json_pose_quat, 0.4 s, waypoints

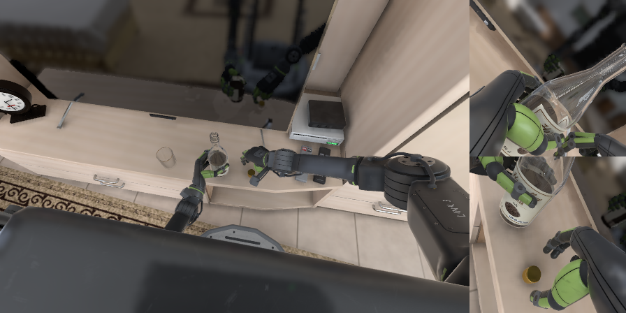R 444 5 60, 0 0 -100, 65 76 0, 61, tips 15 9 125, 24 85 126, 6 84 125, -10 40 66, -21 39 60. L 442 126 107, 67 -74 -1, -74 -67 -2, 56, tips 15 -11 124, 21 -83 125, 3 -83 125, -13 -84 122, -29 -90 109. Camera 85 11 810, 47 8 -88, 17 -98 0
{"right": {"position": [0.444, 0.005, 0.060], "rotation": [0.002, -0.344, -0.939, 0.002], "gripper": 0.061, "thumb": [0.015, 0.009, 0.125], "index": [0.024, 0.085, 0.126], "middle": [0.006, 0.084, 0.125], "ring": [-0.010, 0.040, 0.066], "little": [-0.021, 0.039, 0.060]}, "left": {"position": [0.442, 0.126, 0.107], "rotation": [0.281, 0.645, -0.295, 0.646], "gripper": 0.056, "thumb": [0.015, -0.011, 0.124], "index": [0.021, -0.083, 0.125], "middle": [0.003, -0.083, 0.125], "ring": [-0.013, -0.084, 0.122], "little": [-0.029, -0.090, 0.109]}}

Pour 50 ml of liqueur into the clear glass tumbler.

{"right": {"thumb": [0.015, 0.008, 0.125], "middle": [0.006, 0.085, 0.125], "little": [-0.021, 0.039, 0.059]}, "left": {"position": [0.442, 0.125, 0.118], "gripper": 0.042, "thumb": [0.018, -0.065, 0.104], "index": [0.020, -0.052, 0.119], "middle": [0.005, -0.066, 0.121], "ring": [-0.012, -0.076, 0.120], "little": [-0.028, -0.087, 0.110]}}
